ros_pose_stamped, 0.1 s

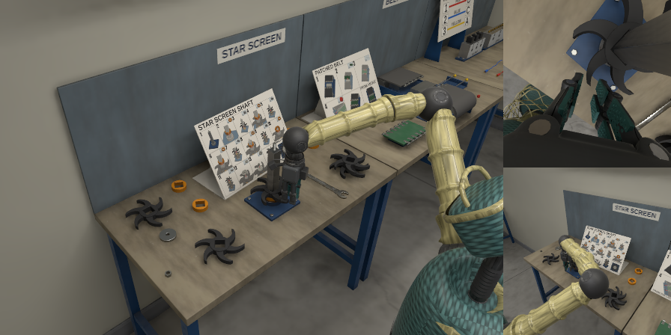R 647 -256 91, 2 1 -100, 10 -99 -1, 26. Base. Camera 212 806 1062, 39 -70 -60, -87 -49 0
pose: {position: {x: 0.6471, y: -0.2560, z: 0.0910}, orientation: {x: -0.999, y: -0.051, z: -0.010, w: 0.003}}
gripper: {position: 0.0257}
base: {forward: 0.0000, left: 0.0000, turn_left: 0.000}

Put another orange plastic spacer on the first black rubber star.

pose: {position: {x: 0.6294, y: -0.2784, z: 0.1240}, orientation: {x: -0.998, y: -0.051, z: -0.045, w: 0.005}}
gripper: {position: 0.0657}
base: {forward: 0.0001, left: 0.0000, turn_left: 0.000}
